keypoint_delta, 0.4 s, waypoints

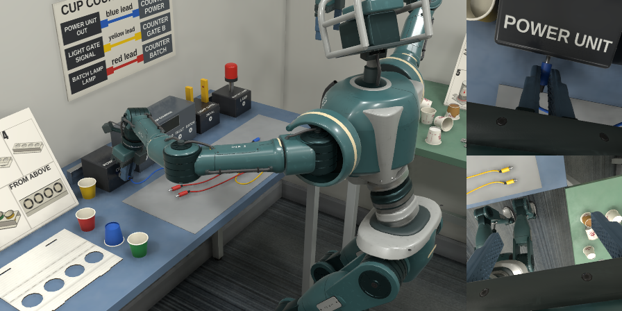R 291 586 1846, 0 100 0, 58 0 82, 110. L -324 892 1489, -27 95 19, 59 0 81, 11. Base. Camera 940, -1 49 87, 100 2 0

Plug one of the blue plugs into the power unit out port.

R500500500 L495502503494500491507500509 B500500500
